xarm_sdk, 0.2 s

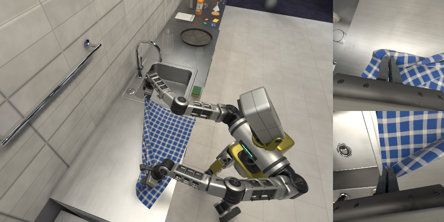R 359 -666 101, 7 -13 -99, 65 76 -5, 3. L 623 -141 93, 51 -22 -83, -65 -73 -21, 5. Camera 699 195 1096, -31 -54 -78, -89 46 3
right.set_servo_cartesian([358.6, -666.5, 101.1, -177.1, 7.7, 139.9])
right.set_gripper_position(19)
left.set_servo_cartesian([623.1, -140.9, 92.6, -166.0, -31.2, -48.9])
left.set_gripper_position(35)

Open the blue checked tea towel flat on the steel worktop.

right.set_servo_cartesian([397.0, -698.4, 85.3, -175.7, 12.0, 140.1])
right.set_gripper_position(0)
left.set_servo_cartesian([634.1, -159.6, 79.8, -165.9, -38.2, -50.0])
left.set_gripper_position(0)
